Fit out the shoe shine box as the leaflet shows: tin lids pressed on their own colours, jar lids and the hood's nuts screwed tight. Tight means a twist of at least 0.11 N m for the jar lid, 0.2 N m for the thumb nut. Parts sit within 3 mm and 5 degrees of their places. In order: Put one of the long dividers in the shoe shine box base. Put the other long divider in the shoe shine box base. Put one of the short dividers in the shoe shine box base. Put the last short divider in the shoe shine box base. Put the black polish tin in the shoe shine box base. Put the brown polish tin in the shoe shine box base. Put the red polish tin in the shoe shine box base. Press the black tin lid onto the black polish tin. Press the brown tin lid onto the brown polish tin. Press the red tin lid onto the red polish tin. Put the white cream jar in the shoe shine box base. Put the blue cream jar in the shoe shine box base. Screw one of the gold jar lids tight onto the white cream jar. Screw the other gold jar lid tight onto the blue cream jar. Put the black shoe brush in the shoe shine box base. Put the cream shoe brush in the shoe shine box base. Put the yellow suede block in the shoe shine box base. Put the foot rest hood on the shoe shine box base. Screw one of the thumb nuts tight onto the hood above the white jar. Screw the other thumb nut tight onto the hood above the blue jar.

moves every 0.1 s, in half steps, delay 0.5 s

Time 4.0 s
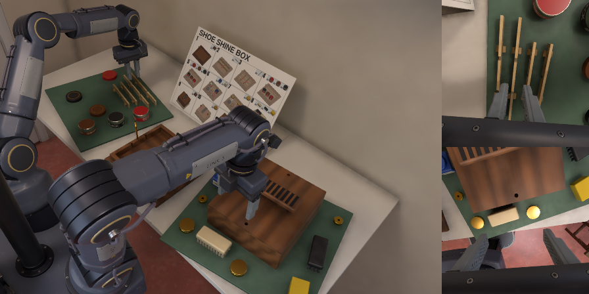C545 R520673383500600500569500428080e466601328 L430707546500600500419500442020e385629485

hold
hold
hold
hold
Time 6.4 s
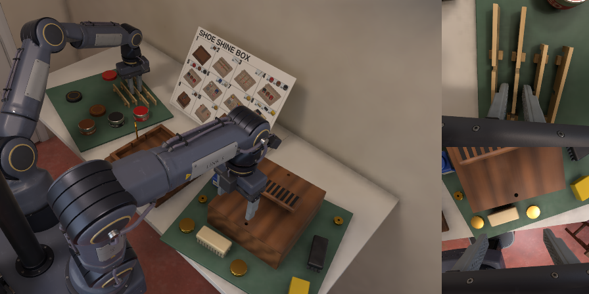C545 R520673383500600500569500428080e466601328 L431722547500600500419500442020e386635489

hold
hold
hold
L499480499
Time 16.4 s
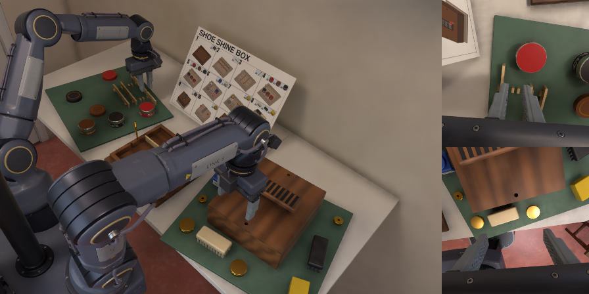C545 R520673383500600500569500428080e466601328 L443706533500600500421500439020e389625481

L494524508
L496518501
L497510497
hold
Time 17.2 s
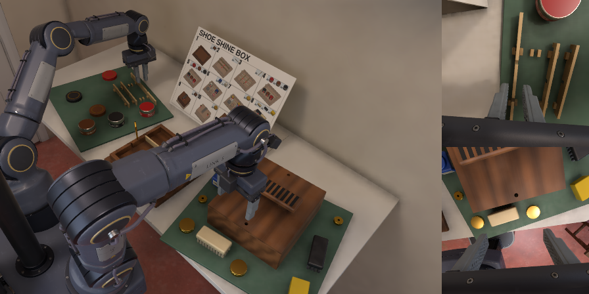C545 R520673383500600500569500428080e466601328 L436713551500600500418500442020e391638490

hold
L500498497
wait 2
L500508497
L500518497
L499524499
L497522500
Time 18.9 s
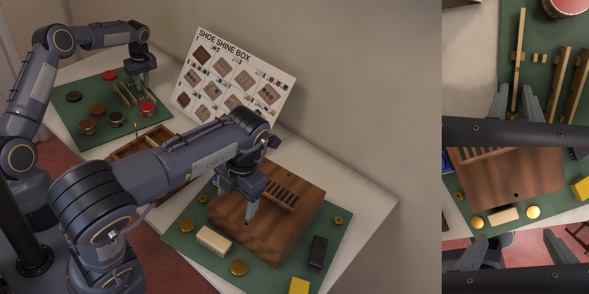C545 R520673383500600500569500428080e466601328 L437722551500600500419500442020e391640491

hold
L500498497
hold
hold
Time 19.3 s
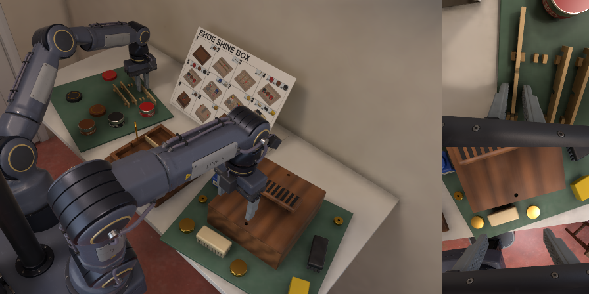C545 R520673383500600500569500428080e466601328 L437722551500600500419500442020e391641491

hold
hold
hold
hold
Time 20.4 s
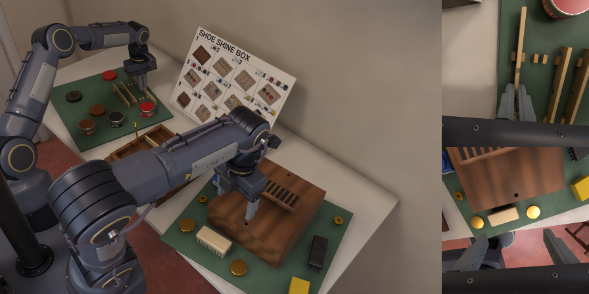C545 R520673383500600500569500428080e466601328 L437721551501600500419501442004e391640491

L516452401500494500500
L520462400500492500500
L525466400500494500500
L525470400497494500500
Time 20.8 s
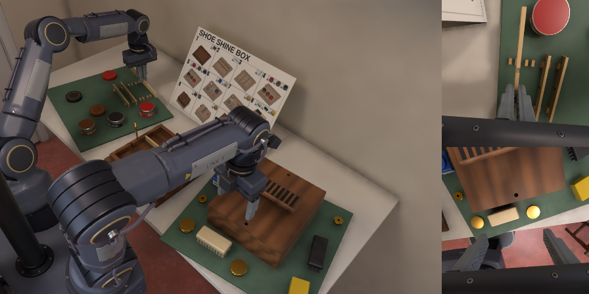C545 R520673383500600500569500428080e466601328 L439707544500600500419500441004e389631485

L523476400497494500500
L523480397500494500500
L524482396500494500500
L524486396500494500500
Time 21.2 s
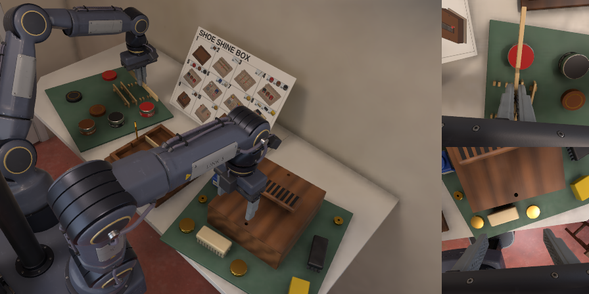C545 R520673383500600500569500428080e466601328 L443697524501600501422501437004e385618474

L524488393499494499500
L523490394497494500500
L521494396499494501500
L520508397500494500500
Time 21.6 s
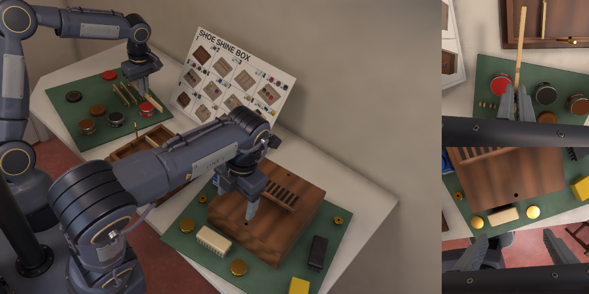C545 R520673383500600500569500428080e466601328 L448692501501600501425501434004e382610464

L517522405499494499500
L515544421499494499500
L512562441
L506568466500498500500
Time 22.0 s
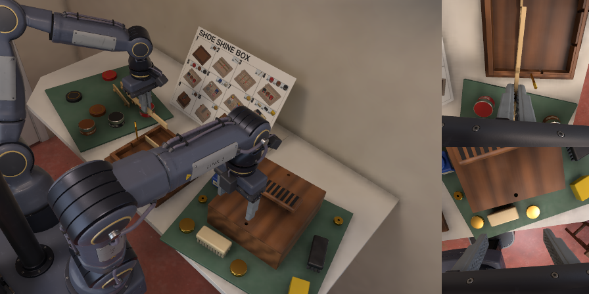C545 R520673383500600500569500428080e466601328 L454689479501600501428501430004e382606458

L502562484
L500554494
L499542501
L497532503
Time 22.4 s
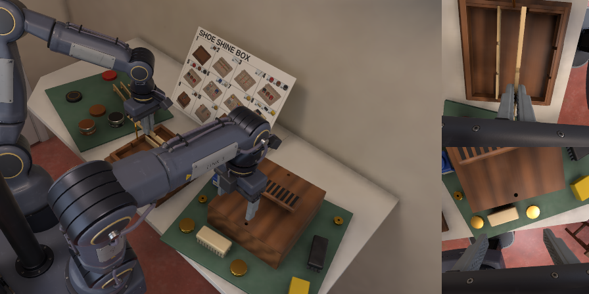C545 R520673383500600500569500428080e466601328 L458694458501600501432501427004e386605454

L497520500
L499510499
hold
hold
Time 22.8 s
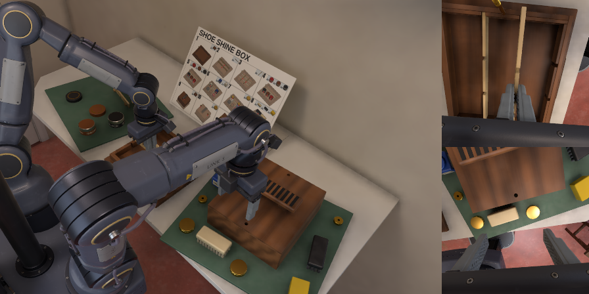C545 R520673383500600500569500428080e466601328 L460708454500600501432501426004e394607456

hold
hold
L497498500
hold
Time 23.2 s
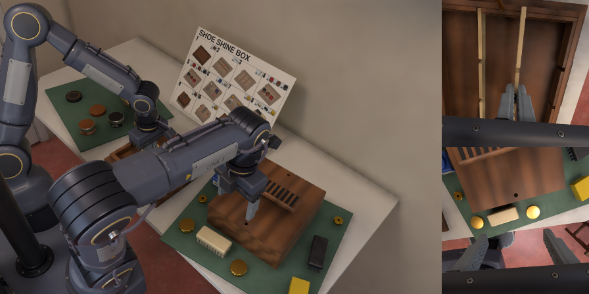C545 R520673383500600500569500428080e466601328 L460714454501600501433501426004e396609457

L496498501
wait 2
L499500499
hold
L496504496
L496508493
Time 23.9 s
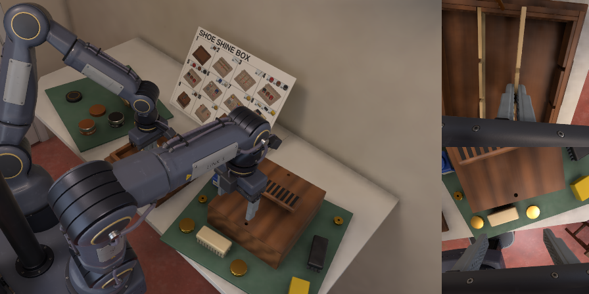C545 R520673383500600500569500428080e466601328 L460714454501600501432501426004e396608457

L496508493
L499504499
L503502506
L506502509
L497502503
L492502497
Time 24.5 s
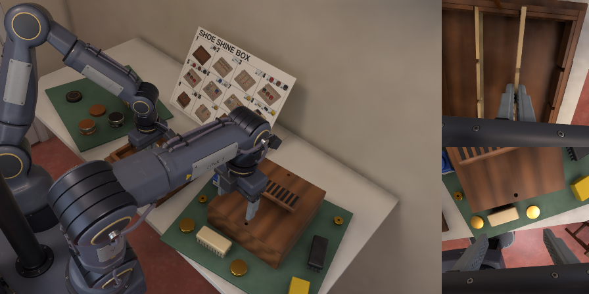C545 R520673383500600500569500428080e466601328 L459715453500600501432501426004e397609457

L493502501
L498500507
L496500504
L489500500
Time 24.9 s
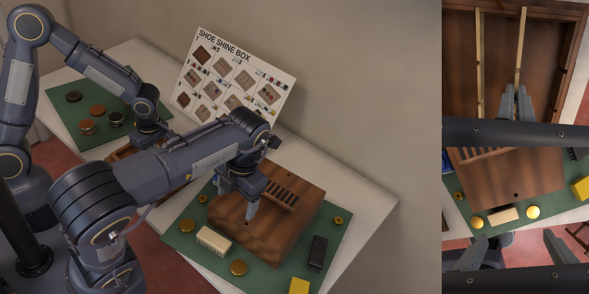C545 R520673383500600500569500428080e466601328 L460716454501600501432501426004e397609457

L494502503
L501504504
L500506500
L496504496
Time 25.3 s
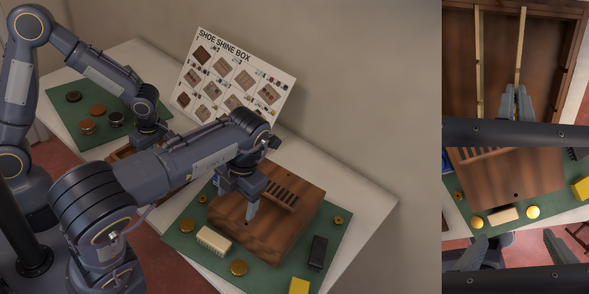C545 R520673383500600500569500428080e466601328 L459716454501600501432501426004e397609458

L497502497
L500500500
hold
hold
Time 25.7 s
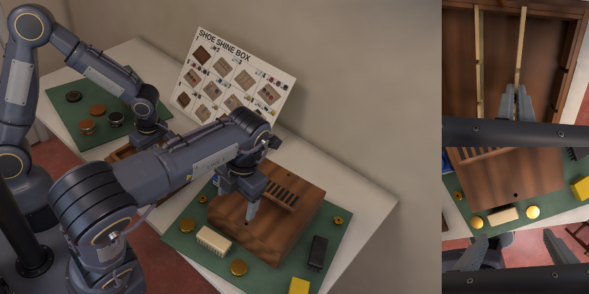C545 R520673383500600500569500428080e466601328 L459716454500600501432501426004e398609458

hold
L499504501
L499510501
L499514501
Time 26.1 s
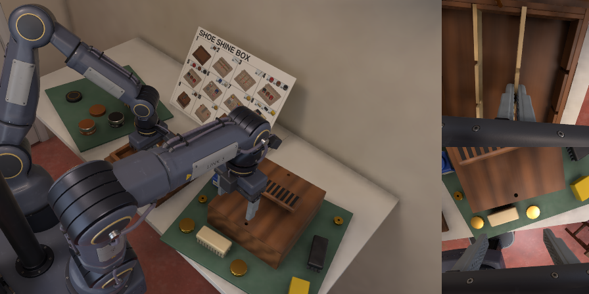C545 R520673383500600500569500428080e466601328 L459717454501600501432501426004e398610458

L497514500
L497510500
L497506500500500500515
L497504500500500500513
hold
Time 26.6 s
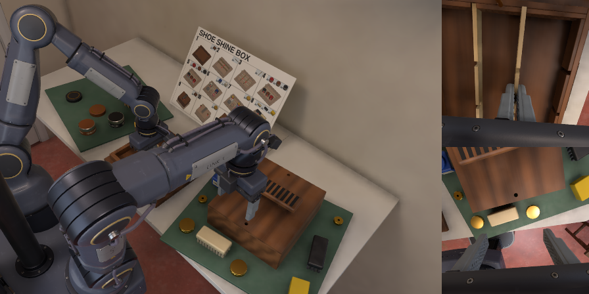C545 R520673383500600500569500428080e466601328 L459718454501600501432501426004e399610458

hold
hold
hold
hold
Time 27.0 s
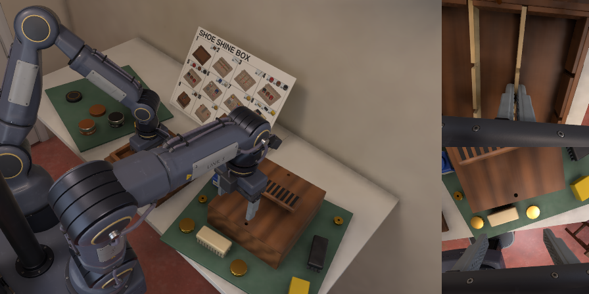C545 R520673383500600500569500428080e466601328 L459721454500600501432501426004e400611458

hold
L499480499
L499458499
L494438508
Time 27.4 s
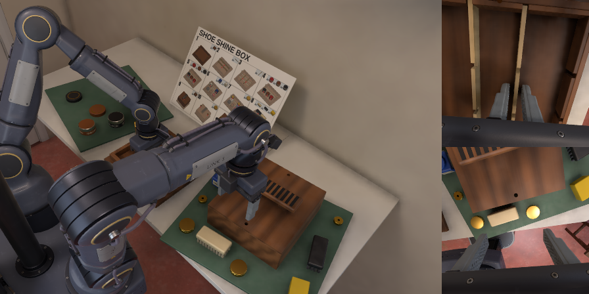C545 R520673383500600500569500428080e466601328 L459721454500600501432501426017e400611459

L486426522500502500503
L474420542499504499500
L465424562500504500500
L458438577500504500500
L455456583500506500500
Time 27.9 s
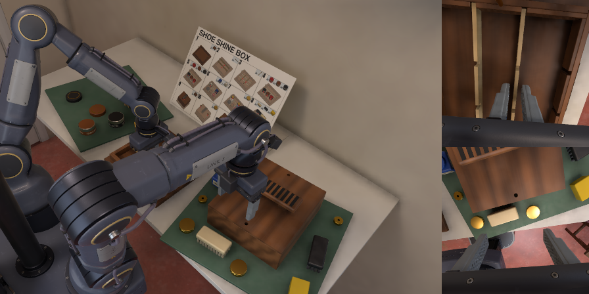C545 R520673383500600500569500428080e466601328 L459717454500600501432501426017e398609458

L451472593500506500500
L451486595500506500500
L451496598501506501500
L453502598501508501500
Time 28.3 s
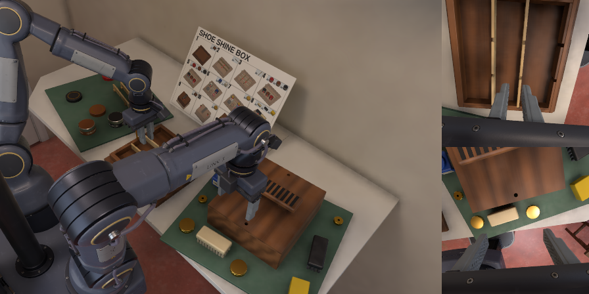C545 R520673383500600500569500428080e466601328 L455700463501600501431501428020e385606456

L452506597500508500500
L449508600500506500500
L449512597501506501500
L448516598501506501500
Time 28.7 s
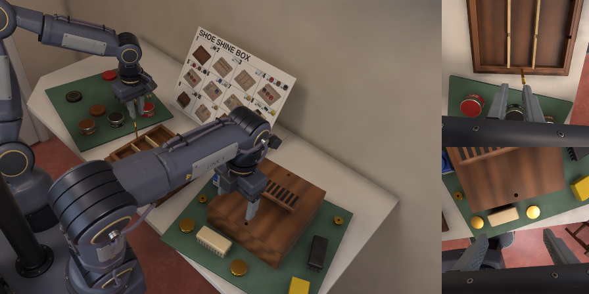C545 R520673383500600500569500428080e466601328 L445694483501600500428501431020e376606457

L449520597501506499500
L451524593501506499500
L455532586501506501500
L464538572501506501500
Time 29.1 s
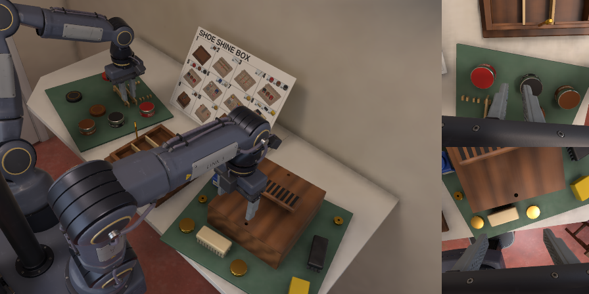C545 R520673383500600500569500428080e466601328 L434695505501600500424500435020e374608462

L468542559
L474540542501502499500
L484540527501502499500
L493538515
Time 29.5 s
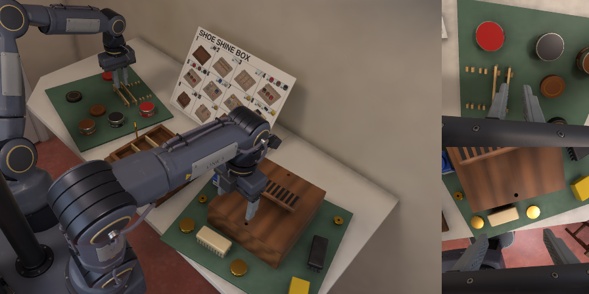C545 R520673383500600500569500428080e466601328 L423700526501600500421501439020e374614471

L498528507
L497520503
L497510500
hold
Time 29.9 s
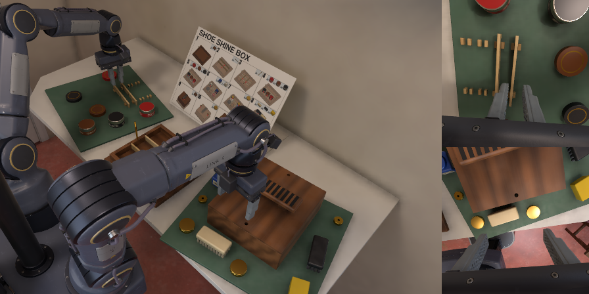C545 R520673383500600500569500428080e466601328 L416709540500600500419500442020e375622479

hold
hold
hold
hold
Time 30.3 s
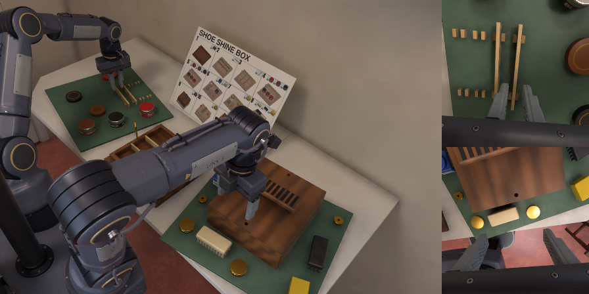C545 R520673383500600500569500428080e466601328 L415716542501600500419501442020e375625482

L500496497
hold
L500498497
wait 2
L499506501500502500500
L500512503
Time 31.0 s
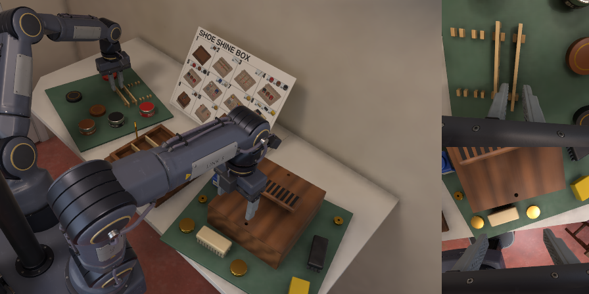C545 R520673383500600500569500428080e466601328 L415716542501600500419501442020e375625482

L500512503
L500512500
L499514499
L499516499
L499514499
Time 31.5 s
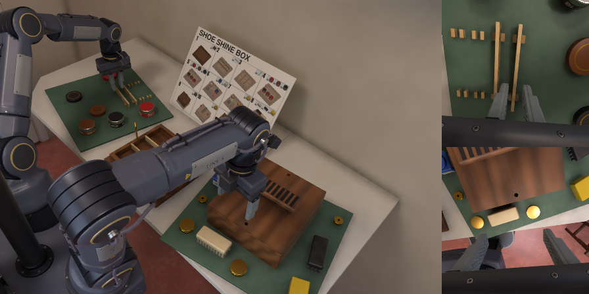C545 R520673383500600500569500428080e466601328 L415716542501600500418501442020e376625483

L500512497
hold
hold
L499498499500500500480
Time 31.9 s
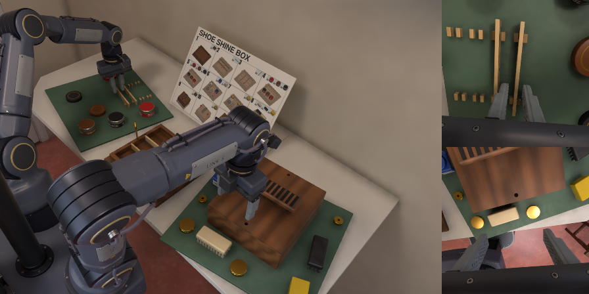C545 R520673383500600500569500428080e466601328 L415720543501600500418501443020e376627484

hold
hold
hold
hold
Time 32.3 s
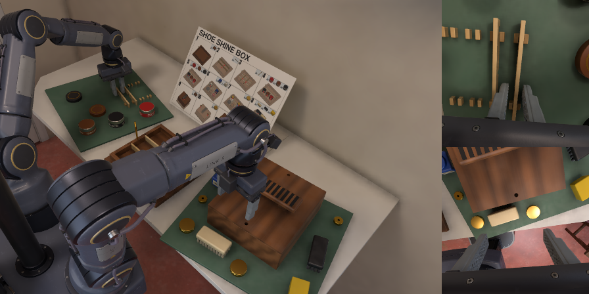C545 R520673383500600500569500428080e466601328 L415723543501600500418501443020e376628485

hold
hold
hold
L499480499
L500460497
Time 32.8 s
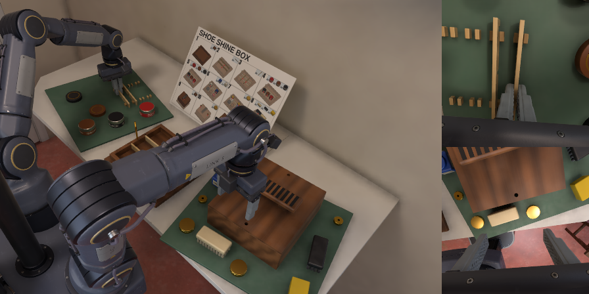C545 R520673383500600500569500428080e466601328 L415722543501600500418500443004e376628485

L506438486500494500500
L512424472500486500500
L519426454500478500500
L525432440499470501500
L526444432499466501500
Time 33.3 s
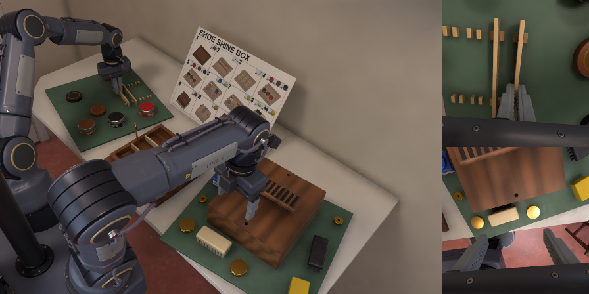C545 R520673383500600500569500428080e466601328 L415720543501600500418501443004e376627484

L528454428500464500500
L529466427500464500500
L534474428500464500500
L534478428499464501500
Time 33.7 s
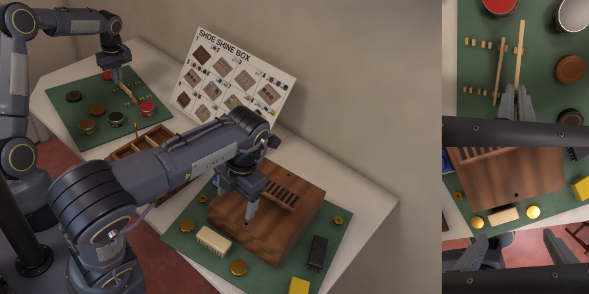C545 R520673383500600500569500428080e466601328 L419705536501600501426501433004e375620477

L531480428497464500500
L531484428499462499500
L531488428500464500500
L531492428500464500500
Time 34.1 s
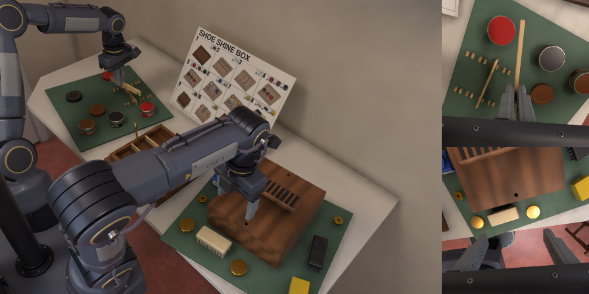C545 R520673383500600500569500428080e466601328 L425696520500600501447501415004e375612467

L531496428500464500500
L528500431499464499500
L528502434499464499500
L528502434500464500500
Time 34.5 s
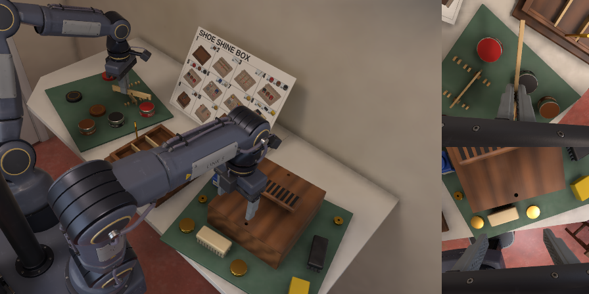C545 R520673383500600500569500428080e466601328 L433692505500600500472500404004e375607460

L528502431500464500500
L529504430500464500500
L534508426499462499500
L531512425499464499500
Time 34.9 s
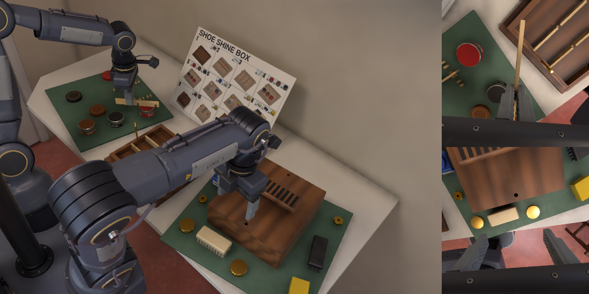C545 R520673383500600500569500428080e466601328 L440692490500600500499500400004e375605455

L529514427500464500500
L529516430500464500500
L531520431499464499500
L532528433499464499500
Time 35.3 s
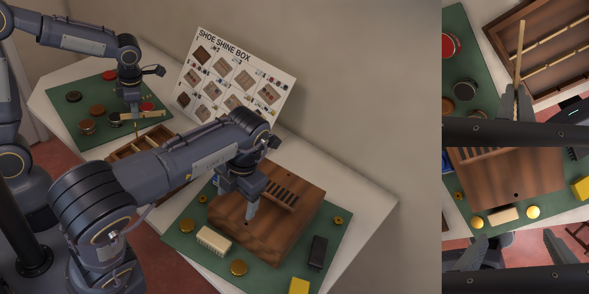C545 R520673383500600500569500428080e466601328 L447693475499600501527501404004e378603452

L532536435500466500500
L525542442501472499500
L518544455500478497500
L507542473499488499500
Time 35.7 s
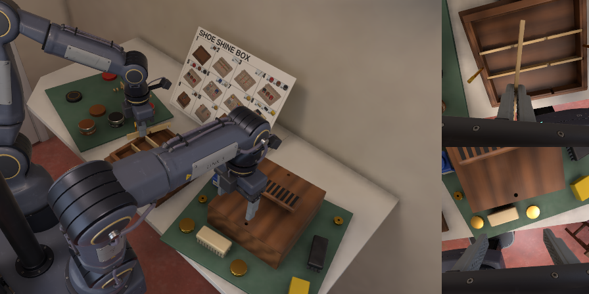C545 R520673383500600500569500428080e466601328 L454697459499600501552501415004e384602449

L502538487500494500500
L499530496
L499520499
L497510500
